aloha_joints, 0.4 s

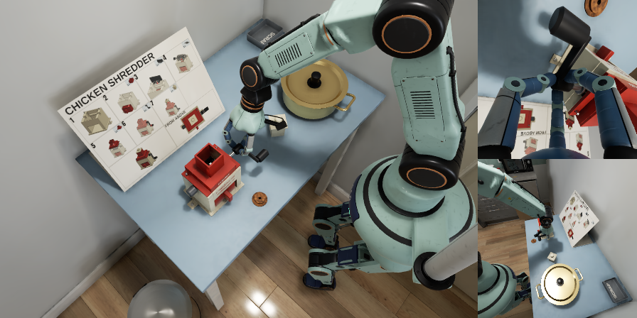R joints 13 16 118 30 38 -95, 427 -27 109, 14 26 -96, 51 81 29, 15, tips 0 -10 144, 15 9 146, -16 9 145. Torso joints 280. Base. Camera 318 470 961, 11 -47 -88, -98 -21 0
[0.227, 0.272, 2.066, 0.531, 0.664, -1.660, 0.11, 0.000, -0.010, 0.144, 0.015, 0.009, 0.146, -0.016, 0.009, 0.145, 0.280, 0.000, 0.000, 0.000]

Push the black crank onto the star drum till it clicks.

[0.226, 0.279, 2.065, 0.571, 0.665, -1.694, 0.00, 0.000, 0.003, 0.137, -0.012, -0.002, 0.128, 0.010, -0.001, 0.129, 0.280, 0.000, 0.000, 0.000]
